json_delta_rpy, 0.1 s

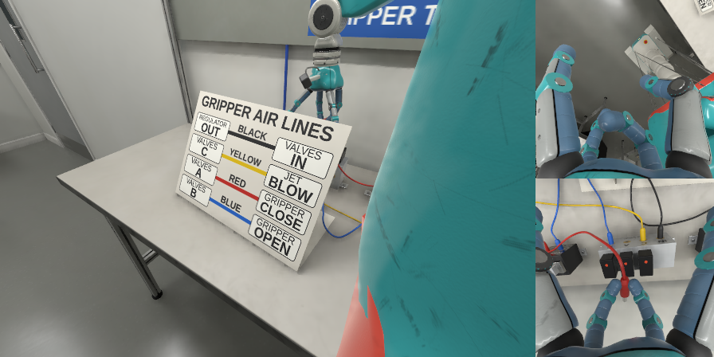R 302 -616 211, -9 0 -100, 61 -79 -5, 96, tips 0 -95 109, 95 0 109, 0 14 125, -14 0 125. L 416 46 599, 0 0 -100, 0 -100 0, 50, tips 0 32 123, 73 0 123, 0 -32 123, 17 0 79. Base. Head -57 35. Camera 123 -74 414, 44 -69 -58, -84 -54 0

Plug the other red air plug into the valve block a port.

{"right": {"position": {"x": -0.5, "y": 3.2, "z": -8.8}, "rotation": {"roll": 0.4, "pitch": 0.7, "yaw": 0.3}, "grip": 0.64}, "left": {"grip": 0.39}}
